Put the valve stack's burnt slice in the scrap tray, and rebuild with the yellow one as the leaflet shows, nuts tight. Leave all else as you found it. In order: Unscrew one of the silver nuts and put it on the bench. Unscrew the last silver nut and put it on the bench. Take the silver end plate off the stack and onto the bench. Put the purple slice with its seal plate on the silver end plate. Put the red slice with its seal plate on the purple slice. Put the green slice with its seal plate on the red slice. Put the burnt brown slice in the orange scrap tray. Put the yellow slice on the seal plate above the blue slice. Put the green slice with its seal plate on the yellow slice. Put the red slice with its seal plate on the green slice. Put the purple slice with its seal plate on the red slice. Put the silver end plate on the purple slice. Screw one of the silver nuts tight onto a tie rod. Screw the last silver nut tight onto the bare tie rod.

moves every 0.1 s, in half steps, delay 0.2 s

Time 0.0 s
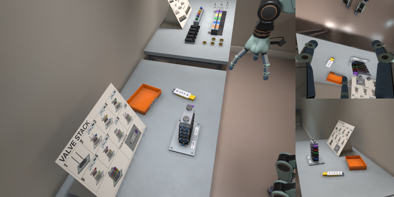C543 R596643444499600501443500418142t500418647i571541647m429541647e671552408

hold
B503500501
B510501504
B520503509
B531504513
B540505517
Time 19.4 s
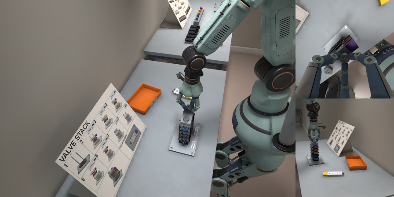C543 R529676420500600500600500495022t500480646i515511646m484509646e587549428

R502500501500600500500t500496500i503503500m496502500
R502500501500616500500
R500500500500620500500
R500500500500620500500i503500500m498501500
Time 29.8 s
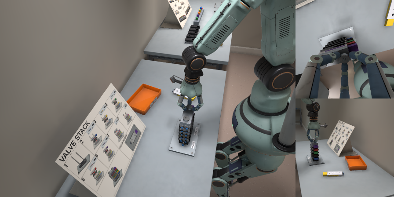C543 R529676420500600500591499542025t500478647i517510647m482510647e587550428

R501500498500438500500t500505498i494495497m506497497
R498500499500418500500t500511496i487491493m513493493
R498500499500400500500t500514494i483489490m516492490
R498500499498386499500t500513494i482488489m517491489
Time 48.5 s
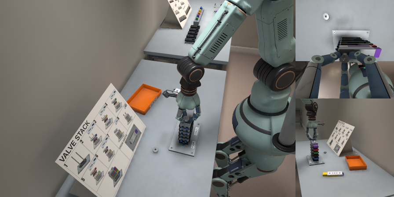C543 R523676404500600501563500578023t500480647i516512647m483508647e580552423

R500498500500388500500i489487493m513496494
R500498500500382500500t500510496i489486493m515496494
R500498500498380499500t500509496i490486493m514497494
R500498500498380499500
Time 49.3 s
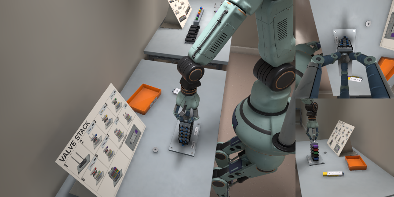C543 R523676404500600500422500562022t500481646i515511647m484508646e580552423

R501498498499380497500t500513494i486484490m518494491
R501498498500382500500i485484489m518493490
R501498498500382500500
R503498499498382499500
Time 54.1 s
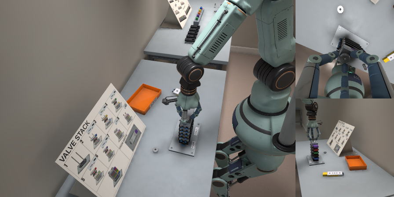C543 R523676404500600500555500583035t500475646i522512647m478513646e580552423

R500500500500524500500
hold
R500500500500500500500
hold
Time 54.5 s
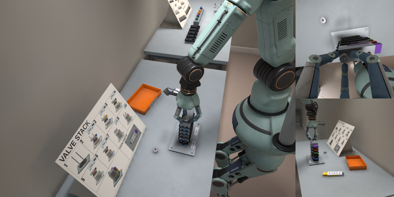C543 R523676404500600500585500553035t500475646i522512647m478513646e580552423

hold
R500500500500498500500t500505500i495497499m504498500
R500500500500494500500
R500500500500490500500t500505500i495497500m504497500
R500500500500486500500t500505500i496498500m504497500
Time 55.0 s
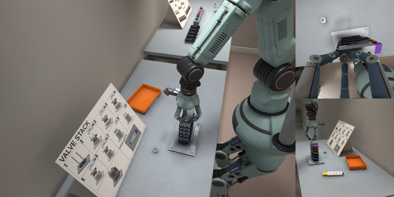C543 R523676404500600500584500555028t500478647i519511646m481512646e580552423

R500500500500476500500t500499500i500501500m504497500
R500502500500462500500t500501499i498499499m501499499
R500502500500440500500t500507497i492494496m508496496
R500500500498418499500t500511495i486491493m513494493
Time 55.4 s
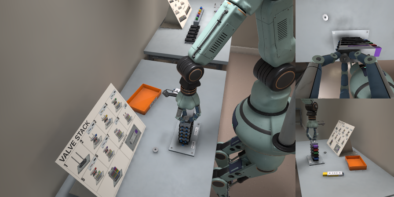C543 R523676404500600501572499570025t500479647i518511647m482509647e580552423

R500500500498398499500t500511496i486491493m514494493
R500498500498388499500t500511495i484490491m516493492
R500498500498384499500t500512494i483490490m517492491
R500500500498382499500t500513494i482489490m518492491
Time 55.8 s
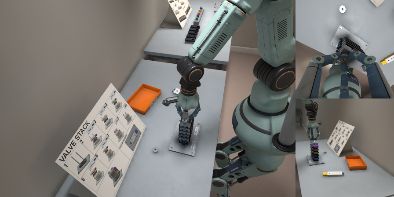C543 R523676404500600500509500600022t500482646i516510646m483508646e580552423

R500498500500380500500
R500498500500380500500
R500498500498382499500
R500498500498384499500
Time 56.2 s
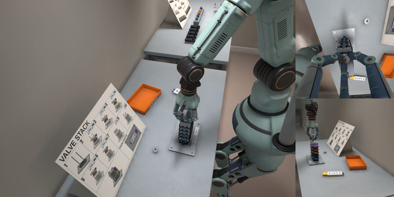C543 R523676404500600501428499570022t500482646i516510646m483508646e580552423

R500498500498382499500m519493490
R500498500498382499500
R500498500500380500500
R500498500500384500500
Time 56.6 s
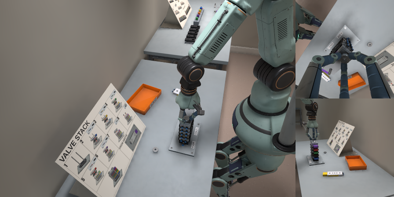C543 R523676404500600500401500489022t500482646i516510646m483508646e580552424

R500498500498384499500
R500498500498380499500
R500498500500380500500m519494490
R500500500500384500500
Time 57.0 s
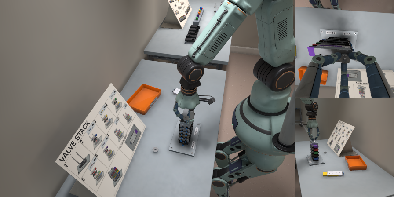C543 R523676404500600499446500416022t500482646i516510646m483508646e580552424

R500500500500382500500
R500498500500382500500
R501498498500380500500
R501498498498380499500
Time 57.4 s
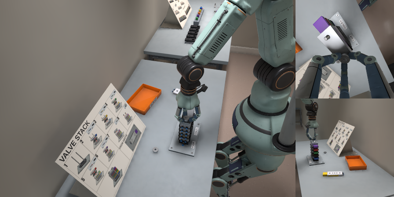C543 R523676404500600500529500404021t500482646i516510646m483508646e580552423

R500498500498382499500
R500498500500384500500i481491490m518495491
R500498500500380500500
R502498501500388500500
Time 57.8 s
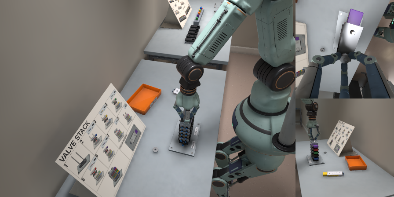C543 R523676404500600500592500462021t500482646i516510646m483508646e580552423

R502498501500430500500
R502500501500476500500
hold
hold
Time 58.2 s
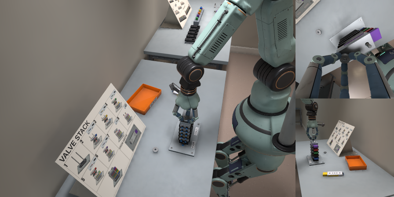C543 R523676404500600501599500515022t500482646i516511646m483509646e580552423

R502498501500512500500t500509496i486492493m514495494
R502498501500530500500t500503499i495497498m505498498
R502500501500566500500t500499500i501501500m499500500
R500500500500598500500t500497500i502502500m497501500
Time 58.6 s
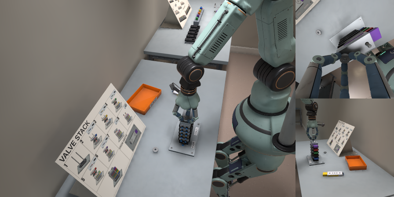C543 R523676404500600501600500504022t500481646i517510647m483509646e580552423

R500500500500614500500t500496500i503503500m496502500
R500500500500618500500
R500500500502620501500i503502500
R500500500502620501500t500498500i502500500m499501500
